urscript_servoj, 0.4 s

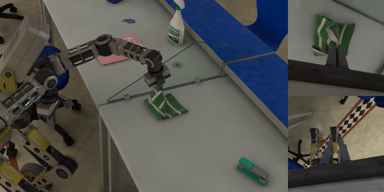R joints 140 40 -95 99 -46 109 -124, 330 -161 251, 0 1 -100, 16 -99 -1, 15. L joints 114 38 -103 61 88 -101 -21, 566 362 119, 10 29 -95, 63 72 28, 3. Torso joints 151. Camera 1048 -1122 1346, -27 72 -63, 92 38 4
servoj([2.4511, 0.6938, -1.6652, 1.7231, -0.8012, 1.9103, -2.1621]) # right
rq_move(220) # right
servoj([1.9877, 0.6646, -1.8044, 1.0616, 1.5303, -1.7620, -0.3731]) # left
rq_move(248) # left
set_torso([0.151])

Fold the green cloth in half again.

servoj([1.8762, 0.6417, -1.8386, 0.9521, 1.4243, -1.6241, -0.4457]) # left
rq_move(247) # left
